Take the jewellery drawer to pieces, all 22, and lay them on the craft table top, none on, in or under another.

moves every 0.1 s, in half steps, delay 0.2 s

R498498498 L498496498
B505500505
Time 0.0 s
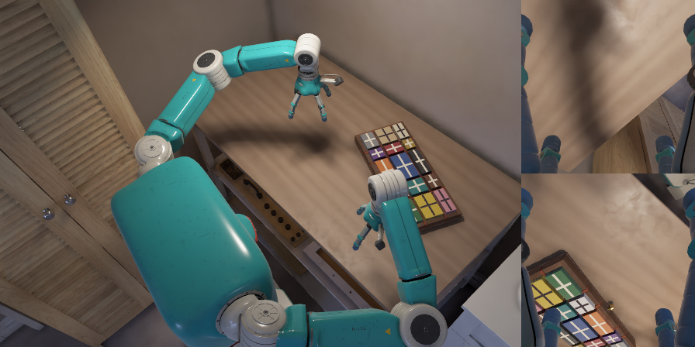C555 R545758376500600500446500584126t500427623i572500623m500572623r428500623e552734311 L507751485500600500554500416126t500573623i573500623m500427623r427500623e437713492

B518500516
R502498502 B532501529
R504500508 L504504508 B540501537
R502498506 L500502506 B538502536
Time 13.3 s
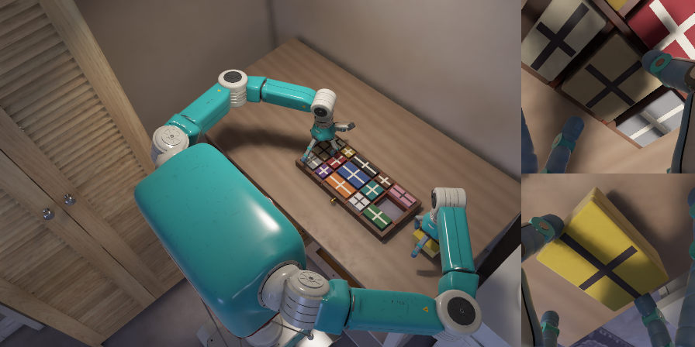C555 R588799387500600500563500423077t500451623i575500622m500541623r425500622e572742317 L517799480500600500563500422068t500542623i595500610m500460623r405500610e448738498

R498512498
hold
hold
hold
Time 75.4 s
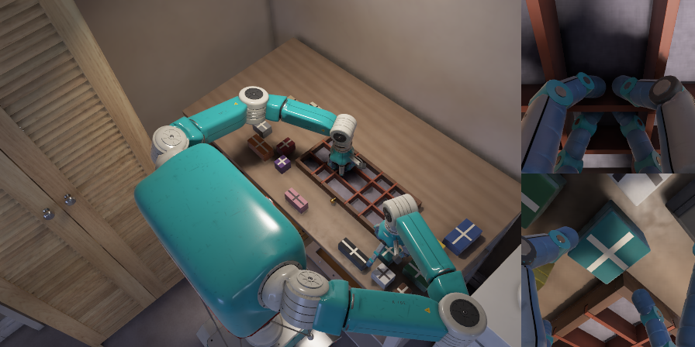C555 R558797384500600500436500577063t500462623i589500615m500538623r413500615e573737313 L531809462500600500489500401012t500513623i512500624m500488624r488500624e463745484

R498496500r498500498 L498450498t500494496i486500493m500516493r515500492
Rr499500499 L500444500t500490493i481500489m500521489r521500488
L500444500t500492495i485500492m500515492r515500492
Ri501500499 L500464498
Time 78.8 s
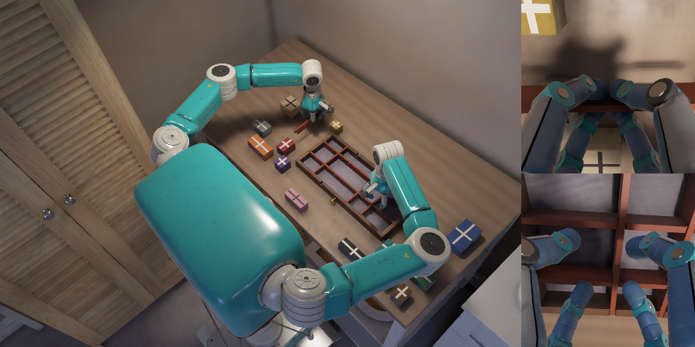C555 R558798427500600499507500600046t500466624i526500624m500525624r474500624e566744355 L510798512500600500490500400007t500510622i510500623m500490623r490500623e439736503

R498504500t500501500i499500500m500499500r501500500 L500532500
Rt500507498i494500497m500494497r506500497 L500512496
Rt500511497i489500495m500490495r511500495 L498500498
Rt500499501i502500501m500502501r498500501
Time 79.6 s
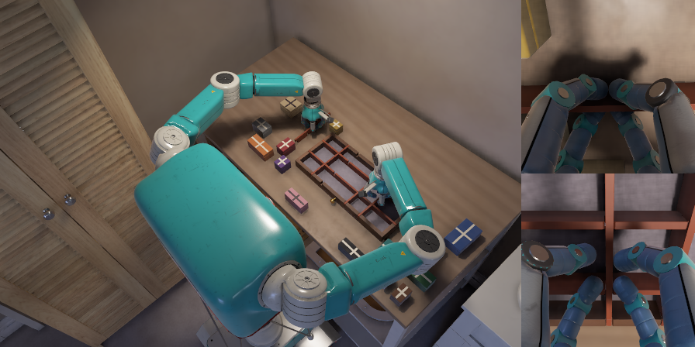C555 R558802429500600500511500599026t500477622i517500621m500516621r484500621e564746357 L510811513500600500490500400007t500510622i510500623m500490623r490500623e440742501

R498530498t500504501i496500501m500497501r503500501 Lt500502500i502500500m500498500r498500500
R498514498t500505500i495500500m500496500r504500500 L500492500t500503500i503500499m500497499r497500499
Rt500505500i495500500m500495500r504500500 L498476500t500504499i504500499m500496499r496500499
Rt500505500i494500500m500495500r505500500 L498458500t500512500i513500499m500488499r488500499
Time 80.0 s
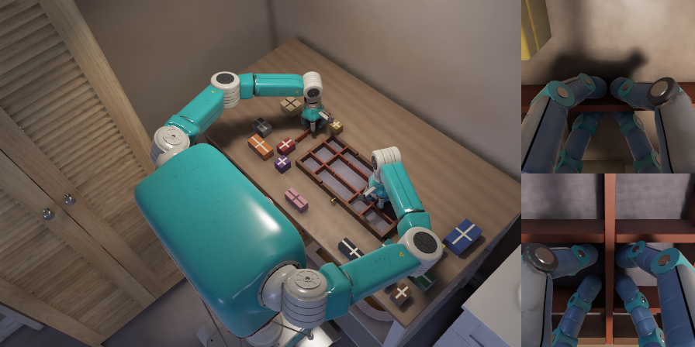C555 R558808429500600500511500599022t500481623i516500623m500516623r483500623e563749357 L510811513500600500490500400011t500512623i512500624m500488624r488500623e440742501

R500496500t500505500i499500500m500495500r505500500 L500450498t500510500i511500500m500489500r489500500
R500494500t500505500m500500499r505500500 L500450496t500506501m500492501r492500501
R500486498t500505500m500501499r500500499 L502452492i503500501
R498474498t500503498i493500497m500494497r505500497e506482498 L503458484
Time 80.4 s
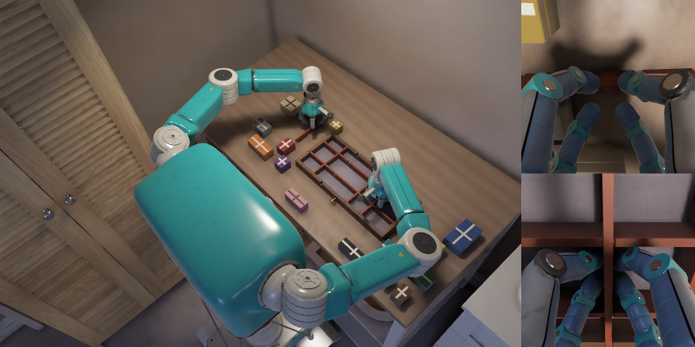C555 R557809429500600500511500599012t500487623i512500624m500512624r488500623e563749357 L510804513500600500490500400029t500522622i520500623m500480623r480500622e439739502

R498462498t500506495i485500492m500485493r512500493 L507474472
R498452498t500511492i478500487m500478488r519500489 L510490459m500501500e508506496
R504446496t500512493m500479488r519500489 L518498447
R514446493 L521498437
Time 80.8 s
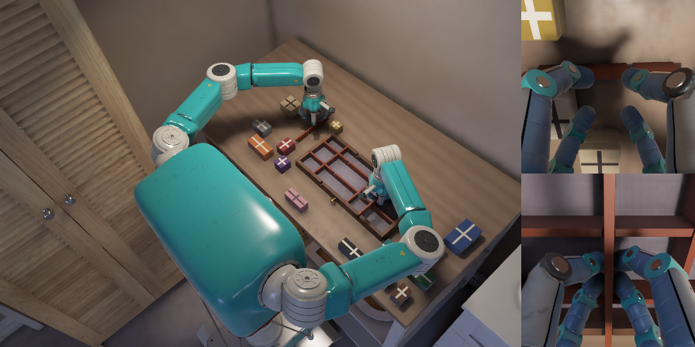C555 R557804429500600500511500599009t500489623i511500623m500511623r489500623e564746357 L511796509500600500490500400033t500523623i523500623m500476624r477500623e439735503

R529462485i482500489 L521498431
R545480474 L521498429500502500500
R564492465 L521496431
R582498458 L521496431
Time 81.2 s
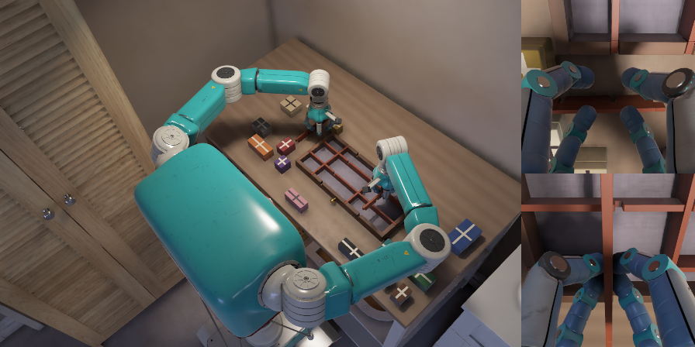C555 R561794427500600500511500599006t500490622i510500622m500510623r490500622e566741355 L515796496500600500490500400033t500523623i523500624m500477624r477500623e443737501

R586498456 L521496433
R582498458 L519498439
R568502463500498498500 L514508451
R555508471 L508516462
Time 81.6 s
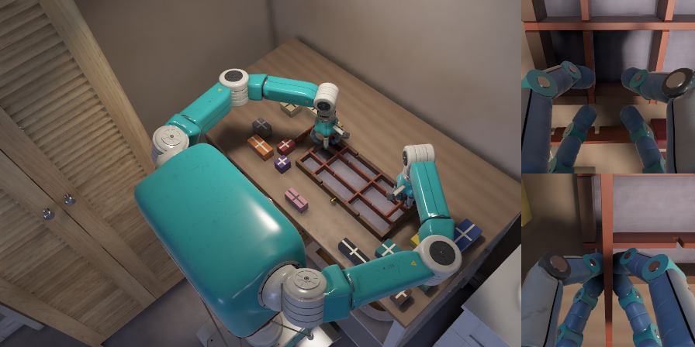C555 R578794419500600500511500599006t500490622i510500622m500510623r490500622e570740347 L520796481500600500489500401033t500523623i523500624m500477624r477500623e450737497

R537518480 L505526474
R523532487 L503530484
R510552494 L502518492
R502564498e492524506 L500504498
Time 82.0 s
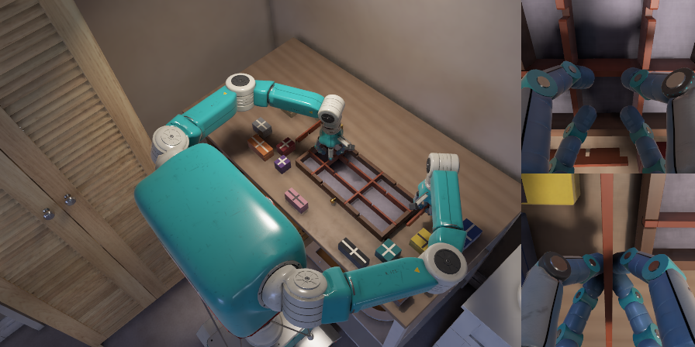C555 R590796412500600500510500600006t500490622i510500622m500510623r490500622e571740342 L523800473500600500490500401033t500523623i523500624m500477624r477500623e454740493

R498552500
R498532498
R498514498
hold
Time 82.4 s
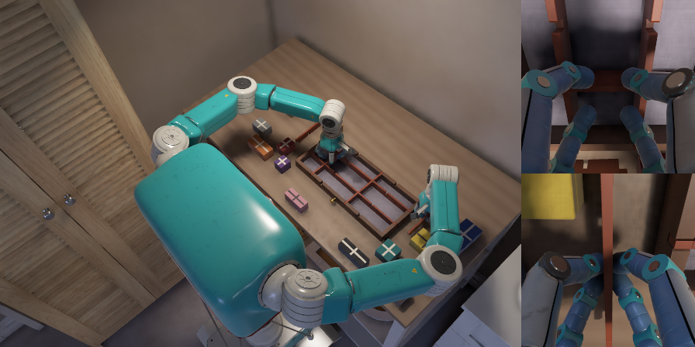C555 R592808412500600500510500600006t500490622i510500622m500510623r490500622e570745343 L523802472500600500489500401033t500523623i523500624m500477624r477500623e454741493

hold
hold
Rt500506497i491500495m500490495r510500495 L498516498t500495500i494500500m500506500r505500500
Rt500499500i499500500m500499500r501500500 L498534498
